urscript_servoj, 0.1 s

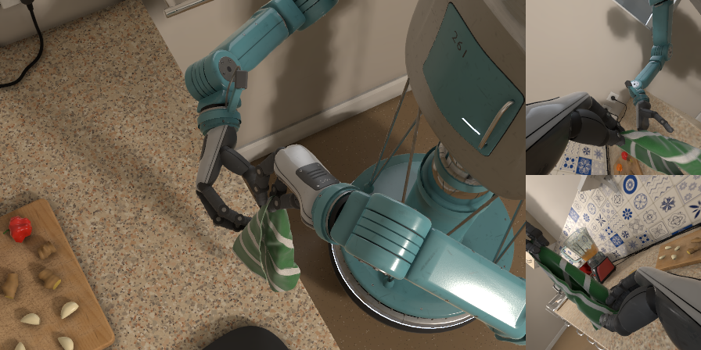R joints 46 13 -31 84 83 -51 40, 546 50 1049, -30 94 -18, 95 29 -10, 18, tips 15 31 124, 21 63 125, 4 64 125. L joints 97 36 -60 82 110 -72 -49, 554 101 1208, 30 -24 -92, 3 97 -24, 0, tips 14 -39 126, 23 -49 125, 5 -50 127. Torso joints 317. Camera 788 434 2094, -24 -37 -90, -88 47 4
servoj([0.7955, 0.2199, -0.5432, 1.4710, 1.4501, -0.8890, 0.6899]) # right
rq_move(208) # right
set_thumb([0.015, 0.031, 0.124]) # right
set_index([0.021, 0.063, 0.125]) # right
set_middle([0.004, 0.064, 0.125]) # right
servoj([1.6921, 0.6318, -1.0447, 1.4281, 1.9245, -1.2542, -0.8471]) # left
rq_move(255) # left
set_thumb([0.014, -0.039, 0.126]) # left
set_index([0.023, -0.049, 0.125]) # left
set_middle([0.005, -0.050, 0.127]) # left
set_torso([0.317])

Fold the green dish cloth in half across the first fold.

servoj([0.7978, 0.2141, -0.5748, 1.4742, 1.4416, -0.8585, 0.7049]) # right
rq_move(220) # right
set_thumb([0.015, 0.032, 0.124]) # right
set_index([0.022, 0.063, 0.125]) # right
set_middle([0.004, 0.064, 0.126]) # right
servoj([1.6920, 0.6320, -1.0446, 1.4290, 1.9244, -1.2541, -0.8468]) # left
set_thumb([0.017, -0.062, 0.118]) # left
set_index([0.020, -0.036, 0.120]) # left
set_middle([0.005, -0.041, 0.123]) # left
